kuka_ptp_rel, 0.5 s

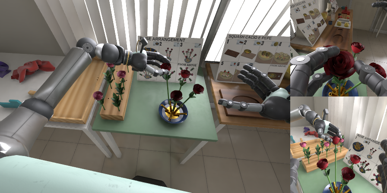R joints -9 37 34 132 -64 20 141, 461 -217 407, 54 84 -7, 84 -52 14, 126, tips 0 -75 145, 23 74 147, 0 74 147, -23 74 147. L joints 42 35 -30 98 -62 11 141, 592 17 343, 19 -94 -29, -98 -21 3, 44, tips 0 33 145, 23 -8 146, 0 -29 146, -23 -15 147. Torso joints 781. Base. Camera 127 13 739, 59 11 -80, 18 -98 0

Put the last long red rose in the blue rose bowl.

L: PTP_REL {A1 -1.49, A2 -0.02, A3 0.44, A4 -0.47, A5 1.09, A6 1.13, A7 -1.42}
L: GRIP(29.5)
